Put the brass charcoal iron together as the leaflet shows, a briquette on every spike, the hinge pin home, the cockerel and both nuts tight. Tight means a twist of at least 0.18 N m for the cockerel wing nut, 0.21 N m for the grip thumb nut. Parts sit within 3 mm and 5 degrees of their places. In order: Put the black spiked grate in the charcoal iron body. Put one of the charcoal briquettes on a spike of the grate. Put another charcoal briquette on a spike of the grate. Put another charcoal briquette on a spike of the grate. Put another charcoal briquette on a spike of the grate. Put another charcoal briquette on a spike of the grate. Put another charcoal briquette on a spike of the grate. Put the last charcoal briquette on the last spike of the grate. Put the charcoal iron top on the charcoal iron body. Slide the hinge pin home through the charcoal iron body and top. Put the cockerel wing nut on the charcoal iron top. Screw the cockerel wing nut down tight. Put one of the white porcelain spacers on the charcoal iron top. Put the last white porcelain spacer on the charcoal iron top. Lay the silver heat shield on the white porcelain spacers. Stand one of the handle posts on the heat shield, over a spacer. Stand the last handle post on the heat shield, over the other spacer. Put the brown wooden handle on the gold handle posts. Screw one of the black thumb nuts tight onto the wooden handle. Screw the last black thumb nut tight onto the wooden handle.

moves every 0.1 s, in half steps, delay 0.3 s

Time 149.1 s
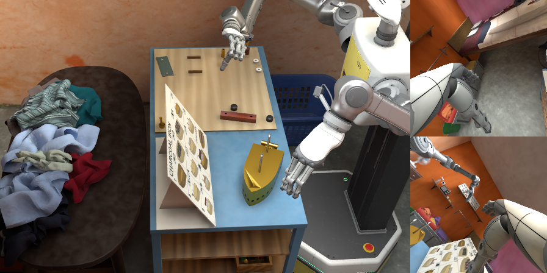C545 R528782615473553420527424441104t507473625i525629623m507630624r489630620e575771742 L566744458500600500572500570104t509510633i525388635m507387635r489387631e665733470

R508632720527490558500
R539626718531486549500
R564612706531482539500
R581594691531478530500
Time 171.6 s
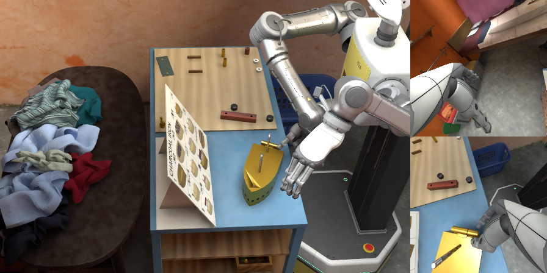C545 R578840574431568474533561572013t515530634i517572636m507545577r489543570e561753624 L566745457500600500572500570104t509510633i525388635m507387635r489387631e665734470

R512428513500498500500m500501502
R497428518498492500500
R474434528498486502500
R453438544496478501500
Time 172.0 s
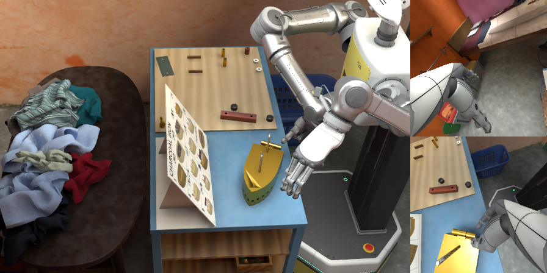C545 R581832576432568473533561572013t515530634i517572636m507546579r489543571e561749625 L566745457500600500572500570104t509510633i525388635m507387635r489387631e665734470

R441438554494470501500
R438438557493468503500
R445444550493472503500
R460460537496480501500
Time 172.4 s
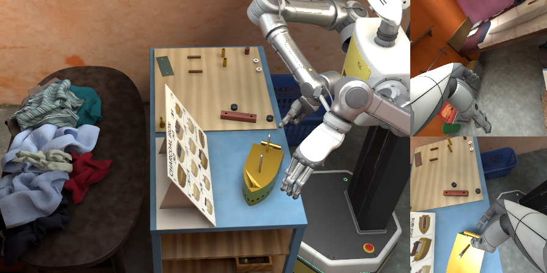C545 R575818582436567463523563574014t515530634i517572636m507547580r489543571e558739637 L566745457500600500572500570104t509510633i525388635m507387635r489387631e665734470

R475476522498488502500
R490488510
hold
hold
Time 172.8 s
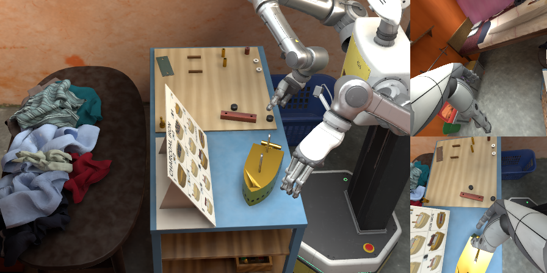C545 R564808591444565449509567574014t515530634i517572636m507547580r489543571e554733662 L566744458500600500572500570104t509510633i525388635m507387635r489387631e665733470

R502500502500500500500
hold
hold
hold
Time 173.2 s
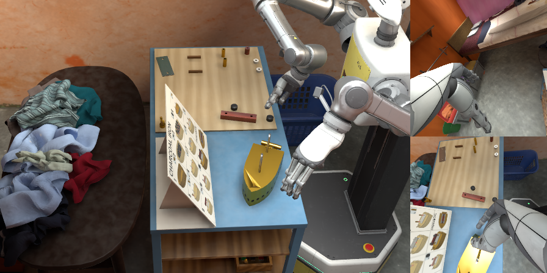C545 R564807591444564448508567574014t515530634i517572636m507547580r489543571e554732665 L566745457500600500572500570104t509510633i525388635m507387635r489387631e665733470

R508502502497502495500
R518506503493506484500e493512515
R534512505485512471500e488524530
R548514503476520455500e483540548
R561510500467528439500e481556568
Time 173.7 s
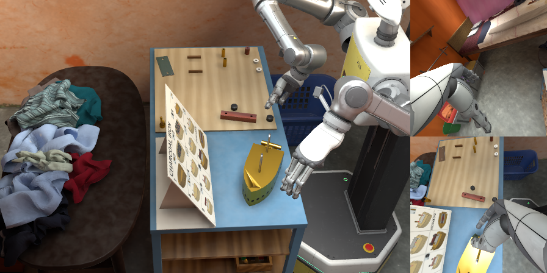C545 R564808591444565448509567574014t515530634i517572636m507547580r489543571e554733665 L566745457500600500572500570104t509510633i525388635m507387635r489387631e665733470

R573496494460538425500e482568584
R573474490454548414500e487582595
R564446484450560403500e492596615
R540418481445570394500e504606625
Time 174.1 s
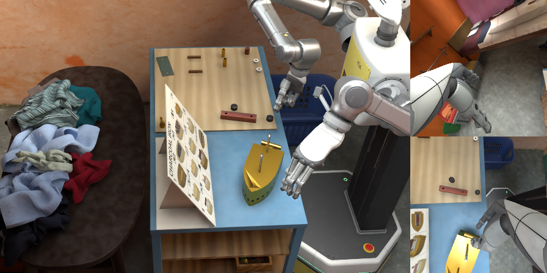C545 R574810591458571444540570559014t515530634i517572636m507547580r489543571e551739674 L566745457500600500572500570104t509510633i525388635m507387635r489387631e665733470

R501392484445580385500e521608632
R452376497446588379500e537612636 Le493506497
R399378517451596376500e551612634
R348394546453600377500e570606634 Le496498499
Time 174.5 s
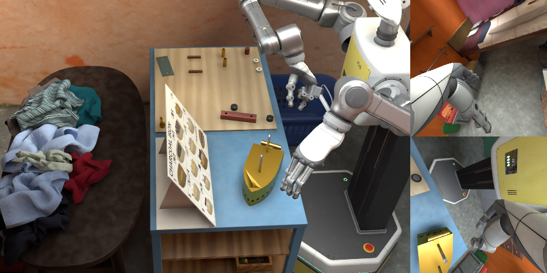C545 R587801587479571432593536510014t515530634i517572636m507547580r489543571e550756696 L566745457500600500572500570104t509510633i525388635m507387635r489387631e665733470

R309426579457604377500e584596624
R288468613463606379500e594582614
R290516646468604384500e602566605
R308558670472600393500e604548594
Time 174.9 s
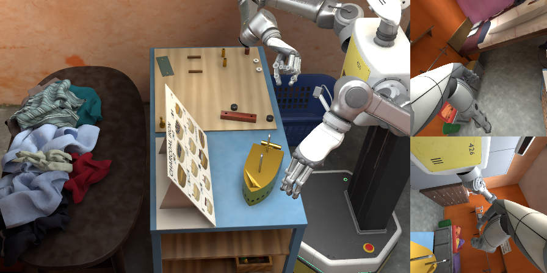C545 R569776589486560421570450450014t515530634i517572636m507547580r489543571e560775724 L566745457500600500572500570104t509510633i525388635m507387635r489387631e665734470

R335590686479596400500e602532581
R373610689485590409500e593518565
R414620681491580419500e583508553
R450614663495570432500e573500543
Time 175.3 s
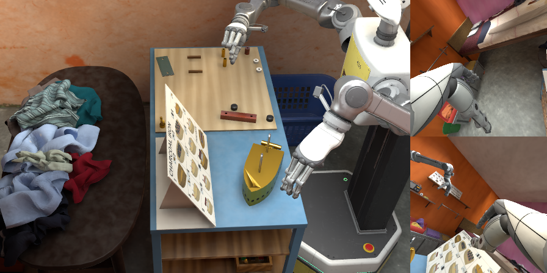C545 R526776617477558422468420450014t515530634i517572636m507547580r489543571e580786746 L566745458500600500572500570104t509510633i525388635m507387635r489387631e665733470

R475600640497558442500e559494532
R491580610501546455500e544494523
R501558578502532468500
R503534545501520482500
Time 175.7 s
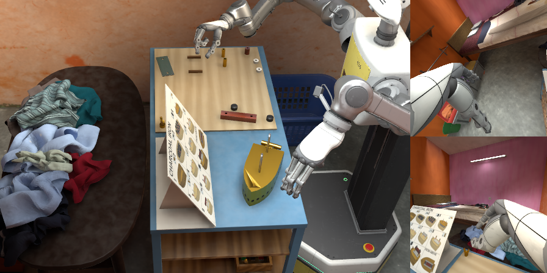C545 R506800654473567431411456492014t515530634i517572636m507547580r489543571e599787758 L566744458500600500572500570104t509510633i525388635m507387635r489387631e665733470

R502512519
hold
hold
hold
